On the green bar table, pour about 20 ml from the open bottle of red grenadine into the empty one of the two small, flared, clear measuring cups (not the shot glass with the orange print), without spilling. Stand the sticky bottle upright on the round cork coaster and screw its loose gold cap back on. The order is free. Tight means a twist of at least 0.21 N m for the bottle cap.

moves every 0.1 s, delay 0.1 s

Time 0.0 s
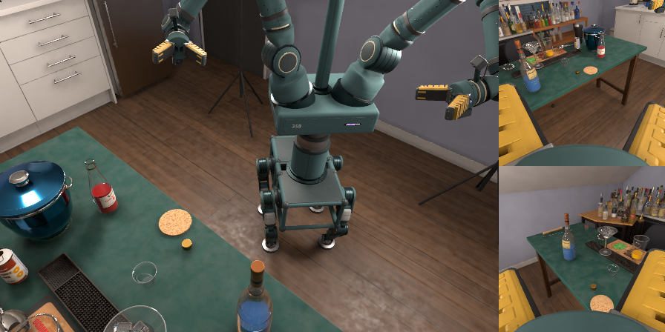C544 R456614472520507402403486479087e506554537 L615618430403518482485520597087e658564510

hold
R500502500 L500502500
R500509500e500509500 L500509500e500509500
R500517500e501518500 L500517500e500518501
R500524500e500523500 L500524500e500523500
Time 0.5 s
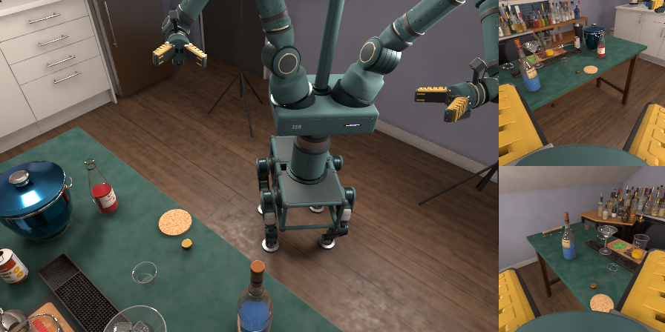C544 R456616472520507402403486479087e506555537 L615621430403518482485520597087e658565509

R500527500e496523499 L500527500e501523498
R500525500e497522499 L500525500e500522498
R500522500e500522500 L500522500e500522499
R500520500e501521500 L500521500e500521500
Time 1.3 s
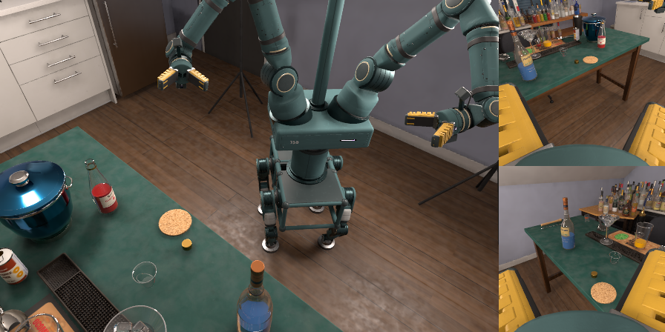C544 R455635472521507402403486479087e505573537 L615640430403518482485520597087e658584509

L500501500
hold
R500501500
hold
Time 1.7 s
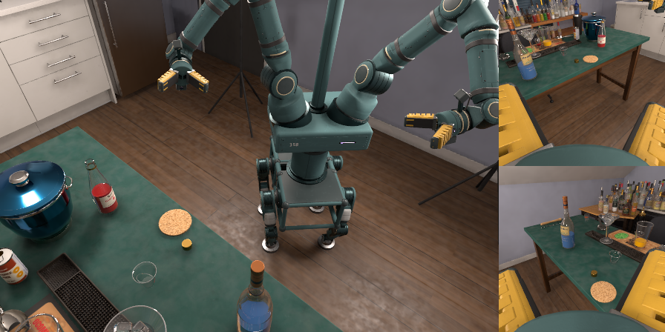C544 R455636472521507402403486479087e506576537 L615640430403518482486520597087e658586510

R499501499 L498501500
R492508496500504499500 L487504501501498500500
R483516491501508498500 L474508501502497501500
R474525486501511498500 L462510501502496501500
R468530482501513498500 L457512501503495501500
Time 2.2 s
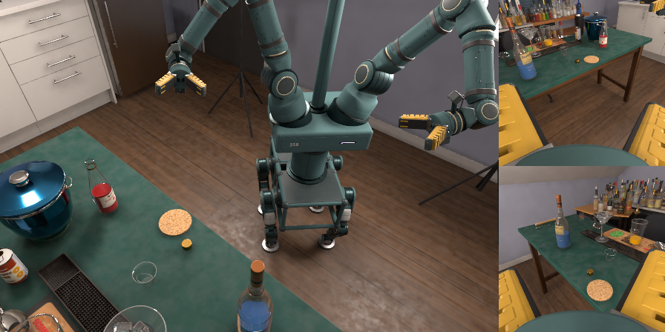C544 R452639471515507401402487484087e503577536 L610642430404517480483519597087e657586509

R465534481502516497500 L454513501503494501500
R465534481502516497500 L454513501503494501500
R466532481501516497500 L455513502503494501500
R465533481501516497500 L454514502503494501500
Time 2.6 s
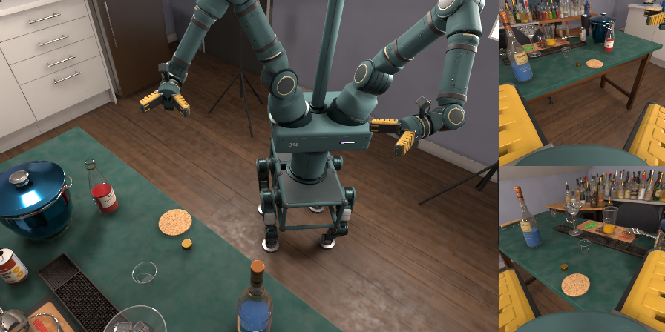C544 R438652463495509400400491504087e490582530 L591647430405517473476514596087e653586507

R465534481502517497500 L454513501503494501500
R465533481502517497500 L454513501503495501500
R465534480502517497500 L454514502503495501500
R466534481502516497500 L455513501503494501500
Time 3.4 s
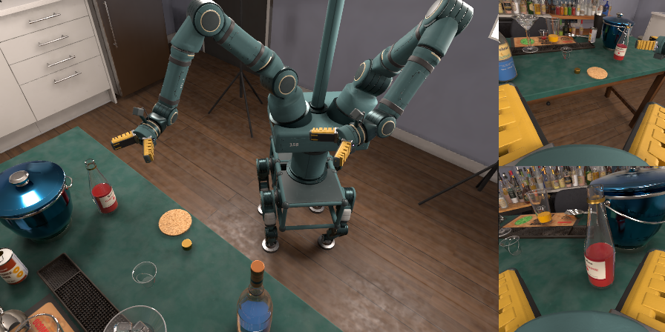C544 R410680446454514412411498546087e469601513 L552659432410517460460505592087e639590491

R487526483501511498500 L460511501503495501500
R490519487501508498500 L467509501502496501500
R495510493 L481505501501497501500
R498503498500502500500
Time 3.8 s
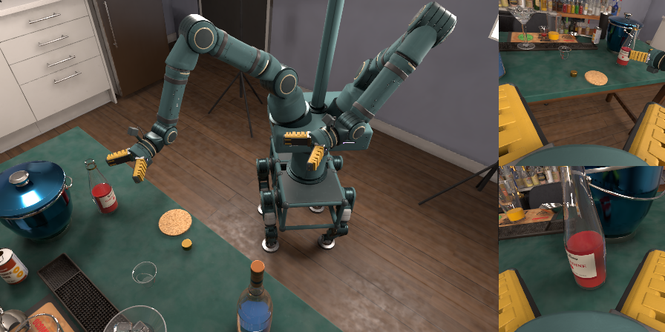C544 R404692439441517421420500560087e464610505 L535664432413518455454500589087e626592485

hold
hold
R494504493
R488507485
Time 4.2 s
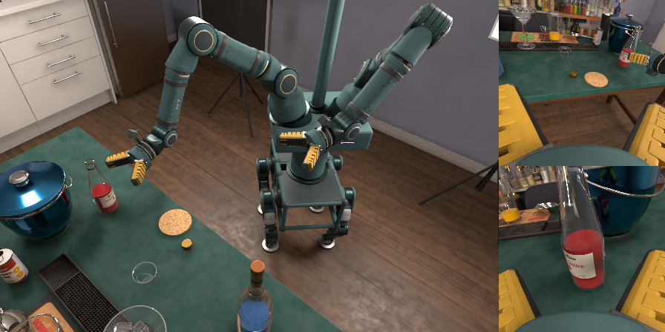C544 R403693439440517422421500561087e464611504 L533664432413517454453500588087e624593484

R484510479501500500500
R483510479e491518491
R484508481
R486507484
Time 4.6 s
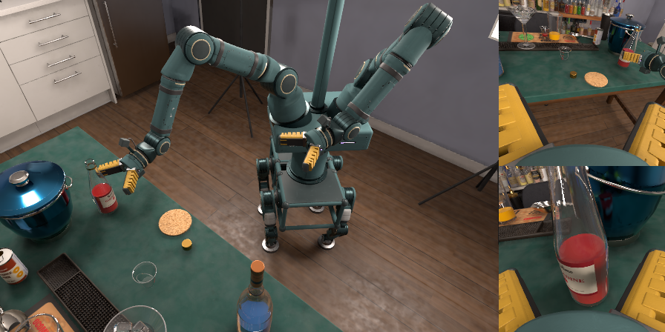C544 R397696431440518422421500561087e461617500 L533664432413517454453500588087e624592484

R489505485
R490504487
R493502492
hold
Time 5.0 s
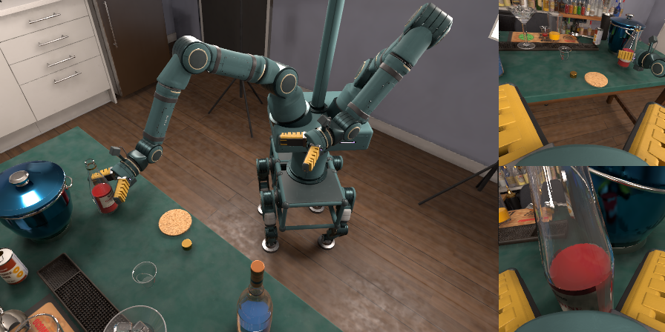C544 R392698425440518422421500561087e459623497 L533664432413517454453500588087e624592484

hold
R501500500500500500460
R500500500500500500460
R500500500500500500460
hold
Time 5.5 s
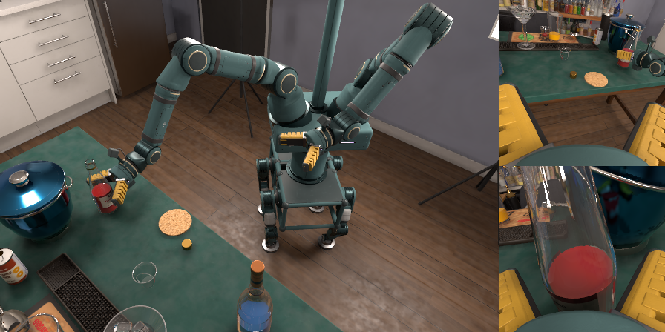C544 R391699424440518422421500561087e459623497 L533664432413517454453500588087e624592484

hold
R500500500500500500460
R500500500500500500490
R499500501500500500490
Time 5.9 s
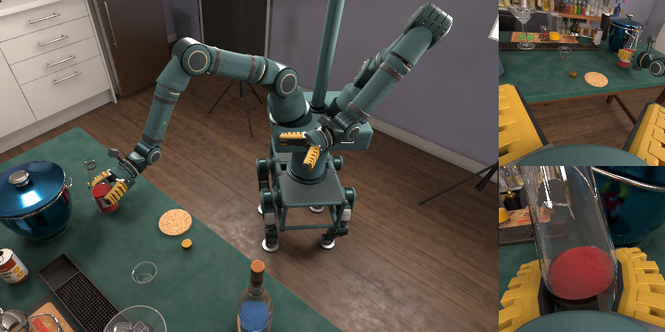C544 R391699424440518422421500561054e459623497 L533664432413517454453500588087e624592484

R499500501500500500490
hold
hold
R500500500
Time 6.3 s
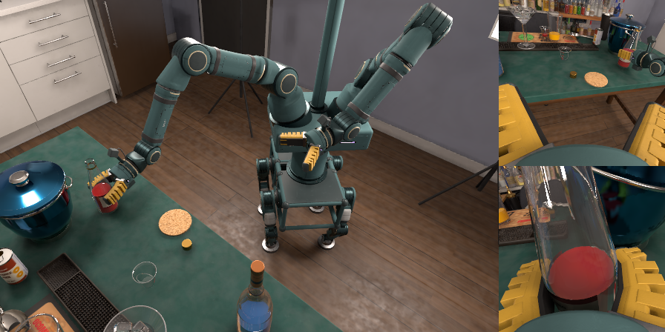C544 R391699424440518422421500561054e459623497 L533664432413517454453500588087e624592484

hold
hold
hold
R501492495501500503500
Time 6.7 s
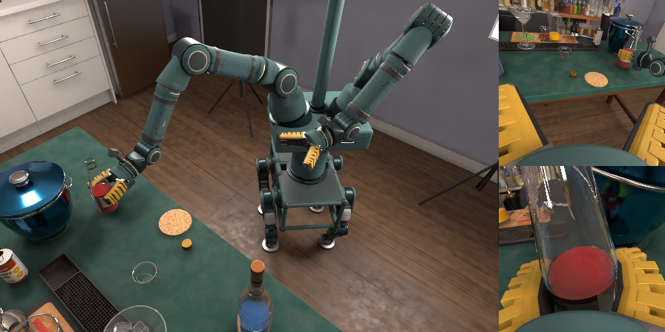C544 R391699424440518422421500561054e459623497 L533664432413517454453500588087e624592484

R503484489503499505500
R506477481504497508500
R508477477505496510500 L501500500
R509486472506496512500
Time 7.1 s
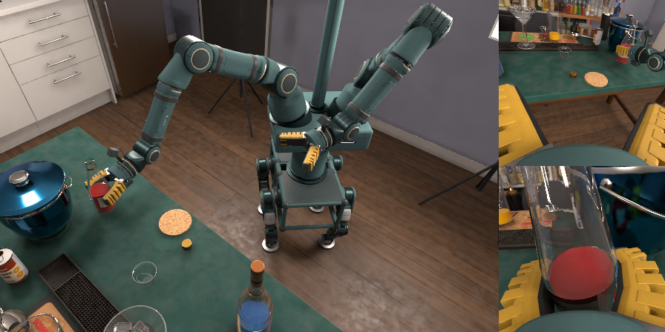C544 R393693419441516421419490559054e461621495 L533664432413517454453500588087e624592484

R511494467507495514500
R512499465507494515500
R511500466507494516500
R512501466508494516500
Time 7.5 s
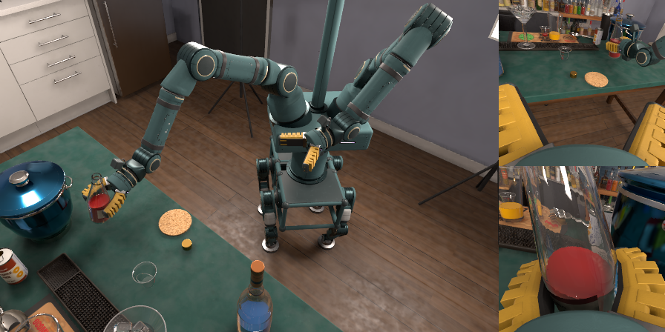C544 R397690405444513418420468550054e465623488 L533664432413517454453500588087e624592484

R512501466508494516500
R512500466508494516500
R512500465508495516500
R512500466508495515500
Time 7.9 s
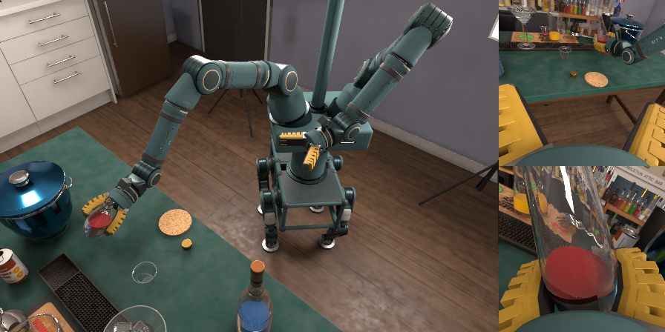C544 R402691390449510415426444538054e468629479 L533664432413517454453500588087e624592484

R511500466508494515500
R511500466508494516500
R511501468508495516500
R507502476508496516500
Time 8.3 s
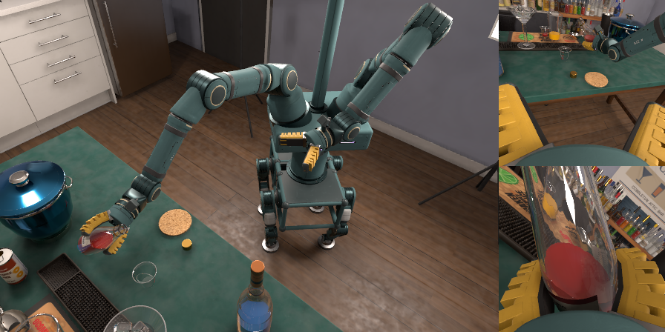C544 R406692375454509412439425525054e472636471 L533664432413517454453500588087e624592484

R501503485507497517500
R495504495506499517500
R494505500506500517500
R494505503506500517500
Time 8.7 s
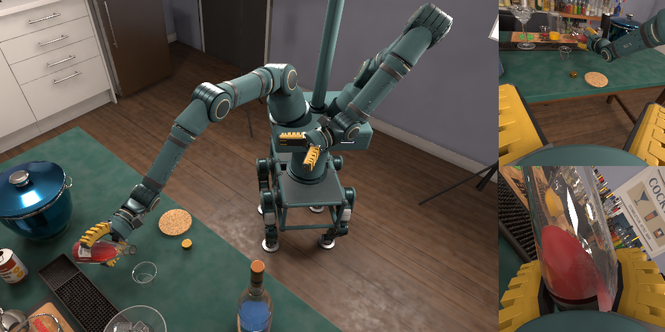C544 R406694369455507411459410514054e475643466 L533664432413517454453500588087e624592484

R495505503505500516500
R497504502504500512500
R499502501503500509500
R500500500501500505500
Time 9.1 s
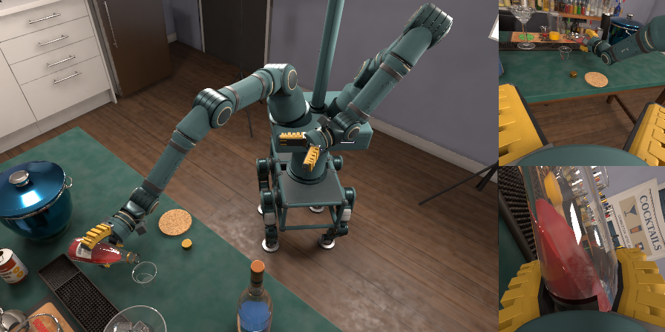C544 R405696370454504411478403507054e476647464 L533664432413517454453500588087e624592484

hold
hold
hold
hold
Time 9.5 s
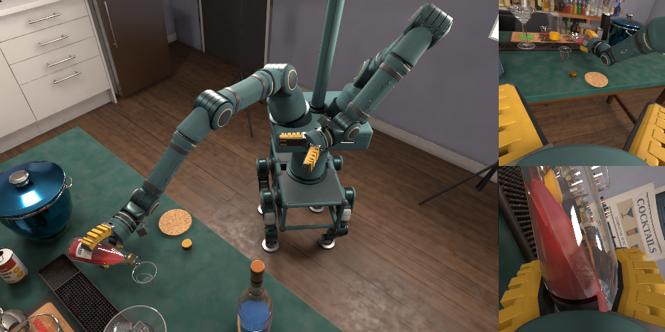C544 R405697370454503411481402507054e477648464 L533664432413517454453500588087e624592484

hold
hold
hold
hold
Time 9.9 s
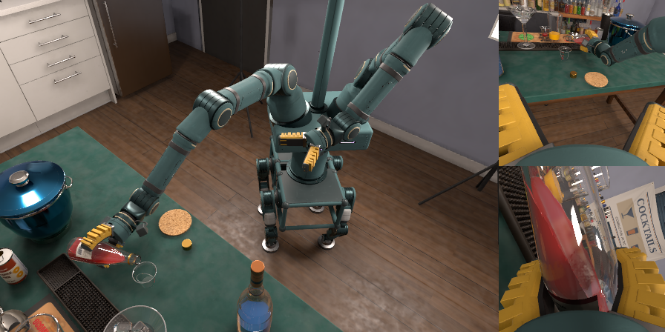C544 R405697370454503411481402507054e477648464 L533664432413517454453500588087e624592484

hold
hold
hold
R501498500501500501500
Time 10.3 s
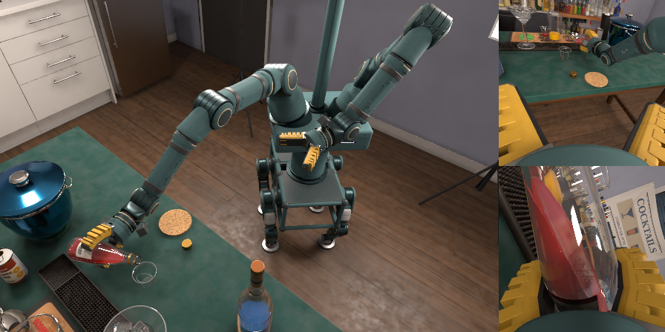C544 R405697370454503411481402507054e477648464 L533664432413517454453500588087e624592484

R501499500501500502500
R502499500501500503500
R502499500501500503500
R501498500502500504500
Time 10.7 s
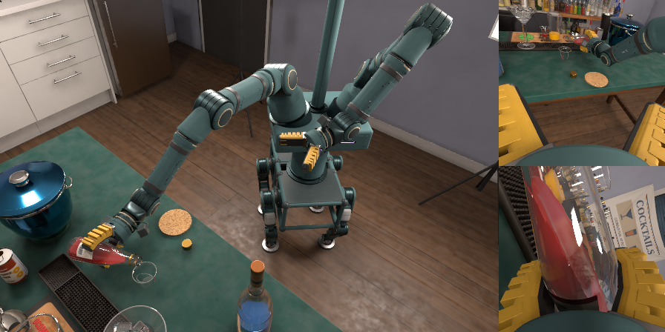C544 R405697370454503411484401506054e477648464 L533664432413517454453500588087e624592484

R500498501502500505500
R500497501502500505500
R500495500502500505500
R500492500501500505500
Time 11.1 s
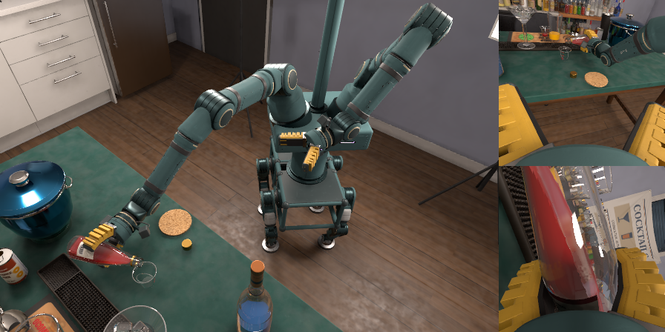C544 R405696370453502412490401503054e478648463 L533664432413517454453500588087e624592484

R500493500501500504500
R500495500
R501497500501500502500
R501497500
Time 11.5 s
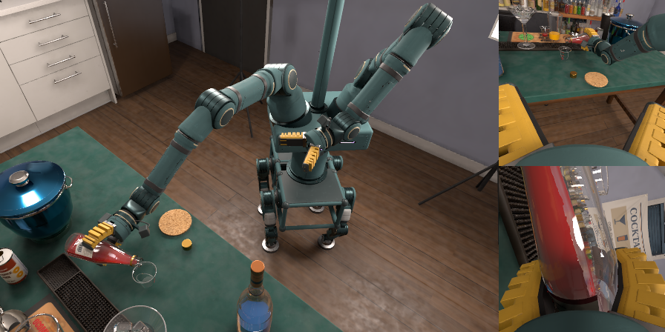C544 R405694370453501412495400501054e478647463 L533664432413517454453500588087e624592484

hold
hold
hold
hold
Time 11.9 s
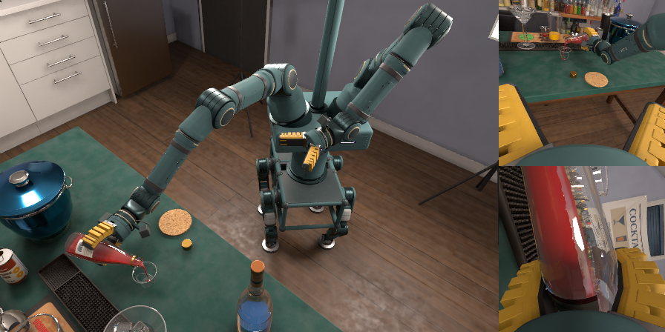C544 R405694370453501412496400501054e478647463 L533664432413517454453500588087e624592484

hold
hold
hold
hold
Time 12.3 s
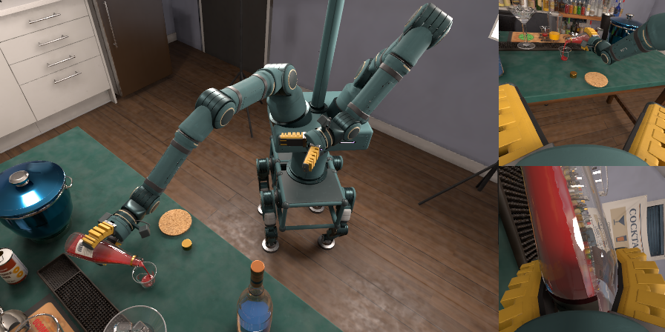C544 R405694370453501412496400501054e478647463 L533664432413517454453500588087e624592484

hold
hold
hold
hold
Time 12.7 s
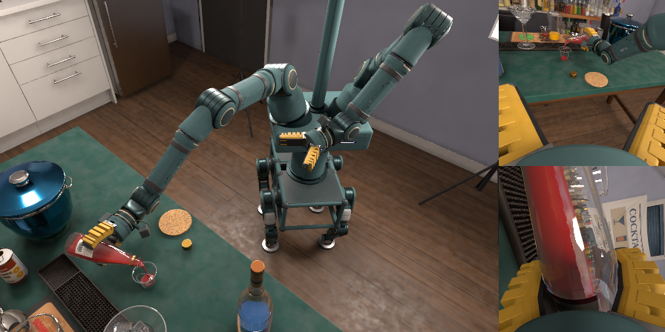C544 R405694370453501412496400501054e478647463 L533664432413517454453500588087e624592484

hold
hold
hold
hold
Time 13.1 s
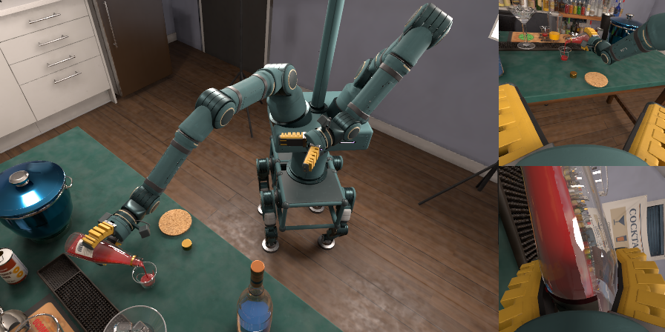C544 R405694370453501412496400501054e478647463 L533664432413517454453500588087e624592484

hold
hold
hold
hold
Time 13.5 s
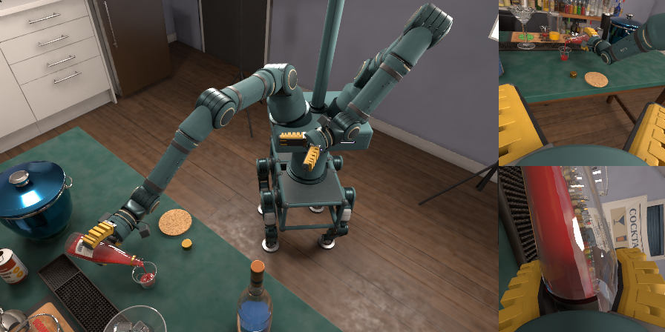C544 R405694370453501412496400501054e478647463 L533664432413517454453500588087e624592484

hold
hold
hold
hold
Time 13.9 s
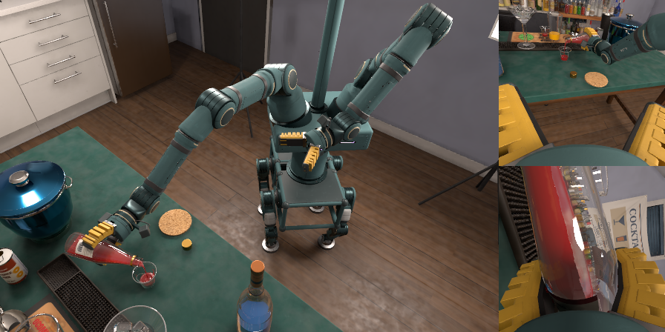C544 R405694370453501412496400501054e478647463 L533664432413517454453500588087e624592484

hold
hold
hold
hold
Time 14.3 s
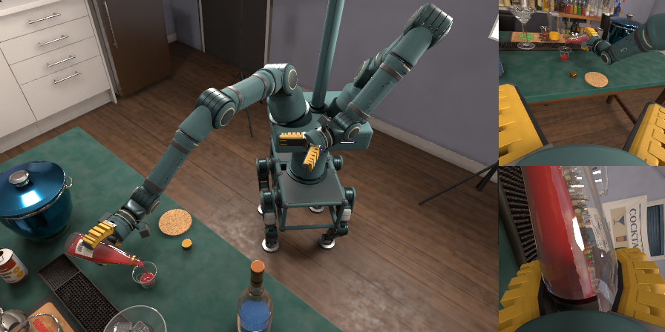C544 R405694370453501412496400501054e478647463 L533664432413517454453500588087e624592484

hold
hold
hold
hold
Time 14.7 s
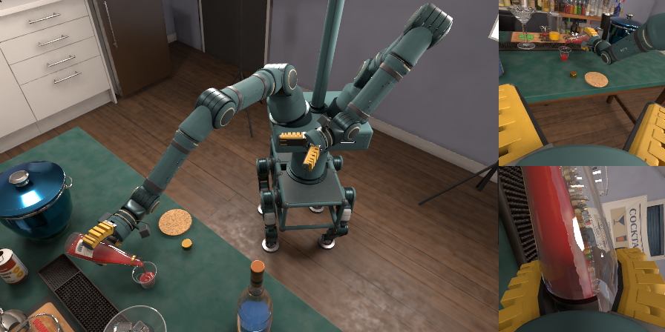C544 R405694370453501412496400501054e478647463 L533664432413517454453500588087e624592484

hold
hold
hold
hold
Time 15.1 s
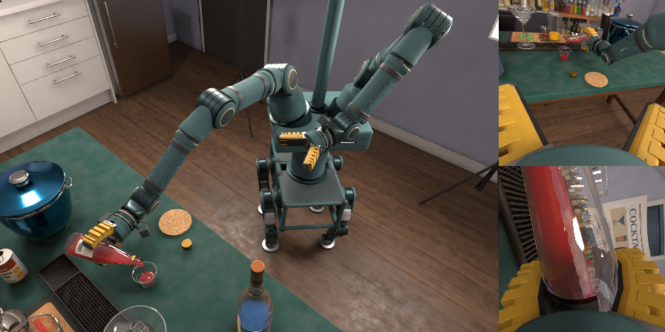C544 R405694370453501412496400501054e478647463 L533664432413517454453500588087e624592484

hold
hold
hold
hold
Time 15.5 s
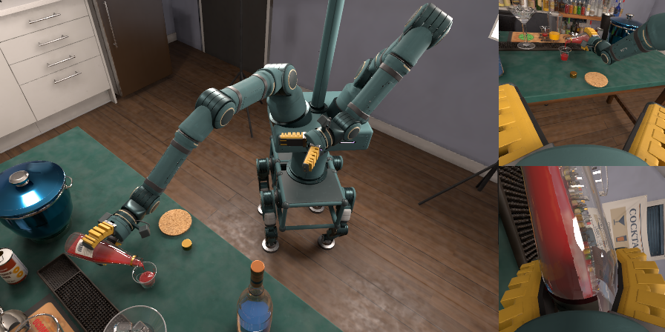C544 R405694370453501412496400501054e478647463 L533664432413517454453500588087e624592484

hold
R500502500499500498500
R500505500498500495500
R500506500497500491500
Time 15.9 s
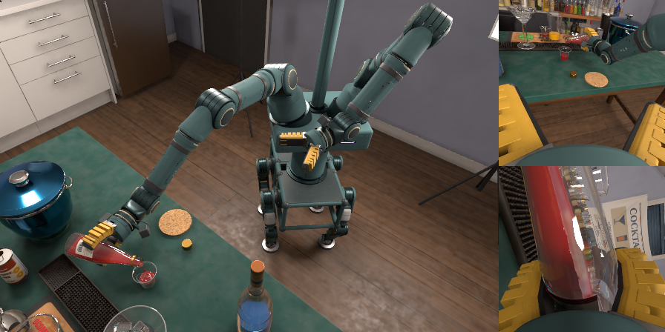C544 R405695370453501412494400502054e478647463 L533664432413517454453500588087e624592484

R501503500496500488500
R502498500495500485500
R504494500494500483500
R505492499494500483500
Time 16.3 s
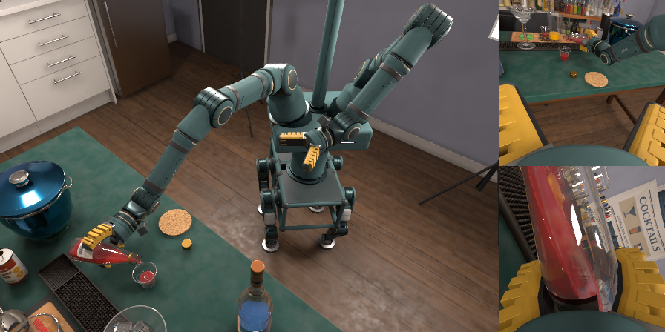C544 R406696370454504411475403508054e477647464 L533664432413517454453500588087e624592484

R506492498495500483500
R507492498495500482500
R509491499494500483500
R513493505494499483500
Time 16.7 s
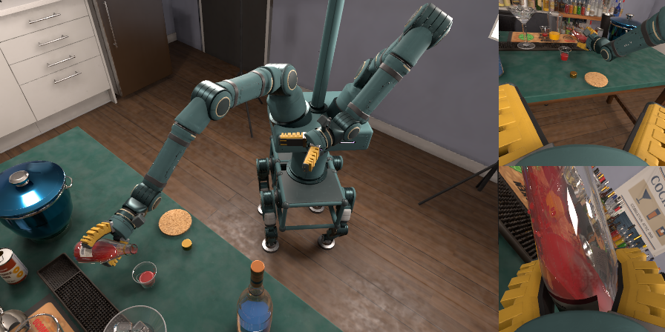C544 R408693369455509411451414516054e475642466 L533664432413517454453500588087e624592484

R517495512494499482500
R522495521495499482500
R526496526495498483500
R527496528495498483500e494471523
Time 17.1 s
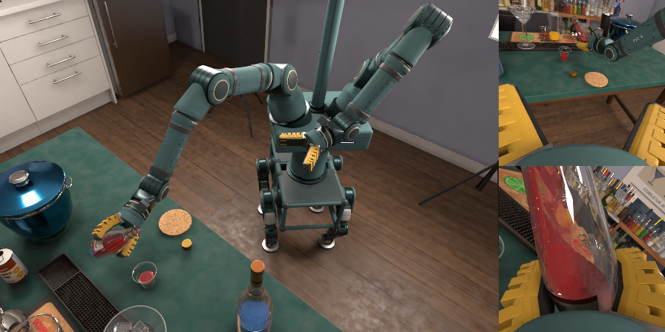C544 R416691375459512410431431522054e474632471 L533664432413517454453500588087e624592484

R526498529495498482500e493474524
R526497530495498482500
R527497530495498482500
R527497529495498482500
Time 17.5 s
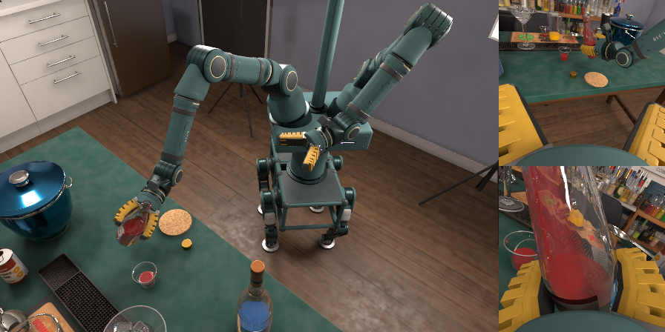C544 R427690388465515408415454525054e473620480 L533664432413517454453500588087e624593484

R525498529495498483500
R526498529495498483500
R527498529495498482500
R525497527495498483500
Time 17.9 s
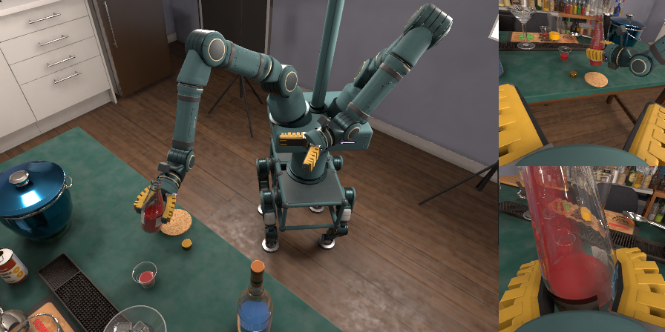C544 R439689400471517406405479525054e472612489 L533664432413517454453500588087e624593484

R521499523495499486500
R515503518497499490500
R511507512498499494500
R506512507
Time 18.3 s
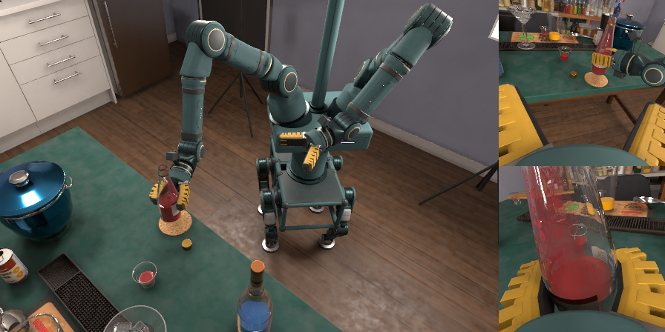C544 R447690409476516404403498524054e472608495 L533664432413517454453500588087e624593484

R503515504500500499500
R500514501
R500513500
R500507500
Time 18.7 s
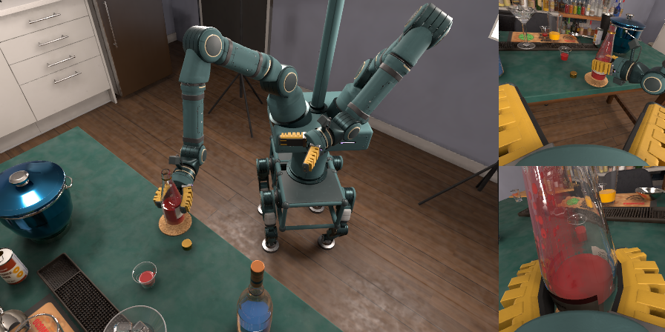C544 R448696410476516404403500524054e470611493 L533664432413517454453500588087e624593484

hold
hold
hold
R501500500
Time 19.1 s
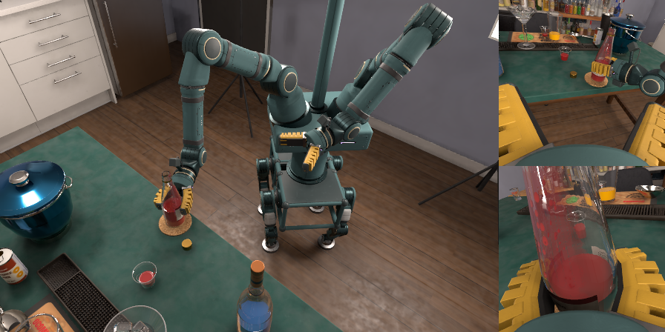C544 R448697410476516404403500524054e469613492 L533664432413517454453500588087e624593484

R501501500500500500526
hold
R500501500
hold
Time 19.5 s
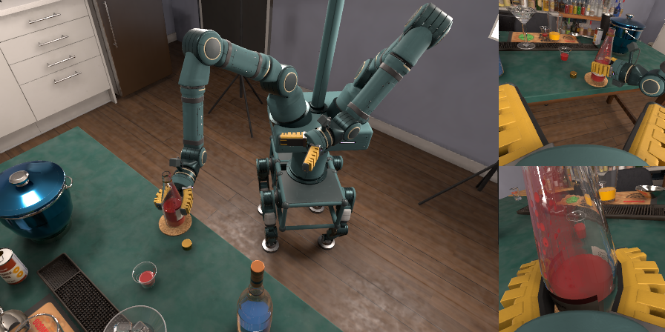C544 R448697410476516404403500524054e469613492 L533664432413517454453500588087e624593484

hold
hold
R500500502
R503498510502500499500
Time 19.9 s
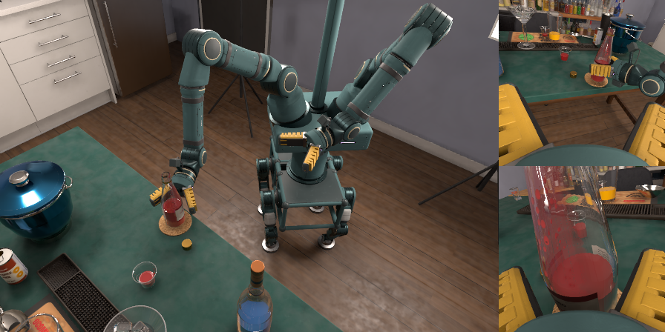C544 R448697410476516404403500524083e469613492 L533664432413517454453500588087e624593484

R505495521505500499500
R507491531507500498500
R509490535509500498500
R513489536510499498500
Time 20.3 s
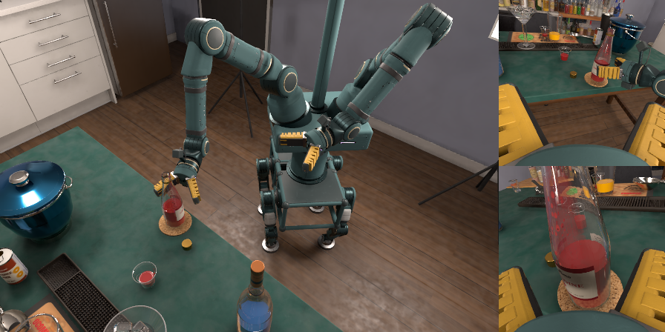C544 R450695420477524406403500524083e471607497 L533664432413517454453500588087e624593484

R518489531510498499496
R522491520512494501500
R526494508513490504492
R528495501513488506500
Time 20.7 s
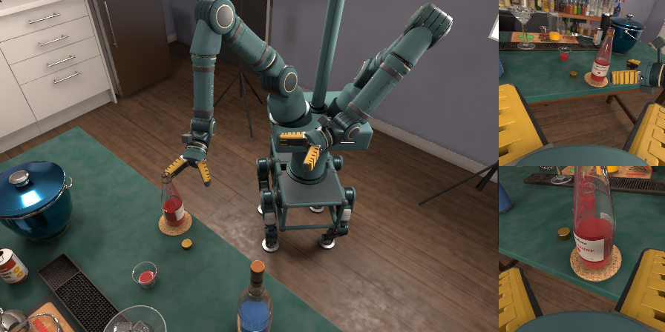C544 R458691431482539410402496518083e478596507 L533664432413517454453500588087e624593484

R529495498513487506491
R529495495513487506500
R528496494513487506496
R528496490513487506500
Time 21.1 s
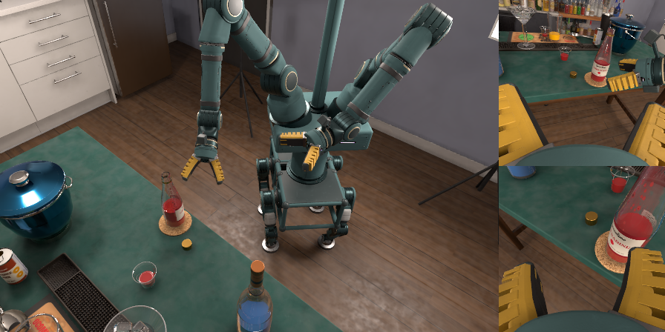C544 R470689430494554416401486498070e484590511 L533664432413517454453500588087e624593484

R526496486513487506495
R522498481513487505500
R518499478513487505496
R510501482510491504500
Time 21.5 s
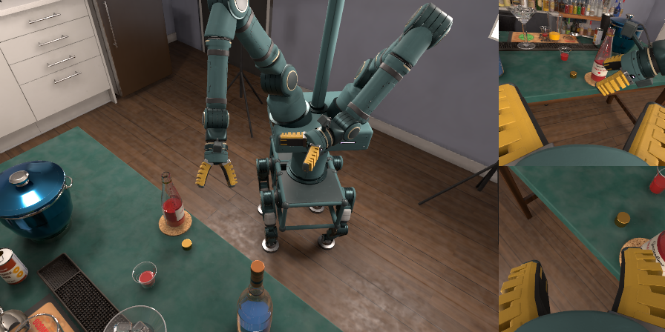C544 R481688423504569428405480476064e488588510 L533664432413517454453500588087e624593484

R503501488506495503500e486509499
R501502491504496503500e479512503
R501501491503496502500
R502499491503496501500e475517506
